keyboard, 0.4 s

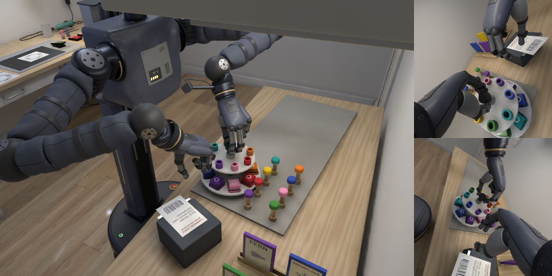R -54 530 612, 0 100 0, 84 0 54, 32, tips 15 23 124, 24 70 125, 7 71 125, -10 40 66, -21 39 59. L 47 544 730, 2 100 -2, -40 3 91, 24, tips 15 -27 124, 24 -66 126, 6 -66 125, -10 -43 56, -22 -42 51. Base. Camera 1479, -2 58 82, 100 4 0

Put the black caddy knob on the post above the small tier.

L> f1 e16 x15
